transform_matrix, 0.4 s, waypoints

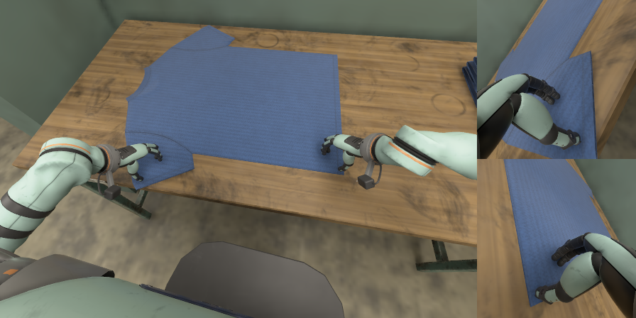R 460 -144 17, 0 0 -100, 73 68 0, 46, tips 13 10 105, 18 68 105, 3 68 105. L 330 330 18, 0 0 -100, -95 30 0, 58, tips 13 -4 105, 18 -74 106, 4 -74 105. Base. Head 14 52. Camera 148 19 514, 46 15 -88, 24 -97 -4
right matrix: -0.682 0.731 0.004 0.460 0.731 0.682 -0.002 -0.144 -0.004 0.001 -1.000 0.017; gripper: 0.046; thumb: 0.013 0.010 0.105; index: 0.018 0.068 0.105; middle: 0.003 0.068 0.105
left matrix: -0.299 -0.954 0.001 0.330 -0.954 0.299 -0.001 0.330 0.001 -0.001 -1.000 0.018; gripper: 0.058; thumb: 0.013 -0.004 0.105; index: 0.018 -0.074 0.106; middle: 0.004 -0.074 0.105
base: 0.000 0.000 0.000
head: 0.243 0.908

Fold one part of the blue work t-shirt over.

right matrix: -0.682 0.731 0.004 0.460 0.731 0.682 -0.002 -0.143 -0.005 0.001 -1.000 0.013; gripper: 0.045
left matrix: -0.299 -0.954 0.001 0.329 -0.954 0.299 -0.001 0.330 0.000 -0.001 -1.000 0.013; thumb: 0.013 -0.004 0.104; index: 0.018 -0.074 0.105; middle: 0.004 -0.075 0.105
head: 0.242 0.908
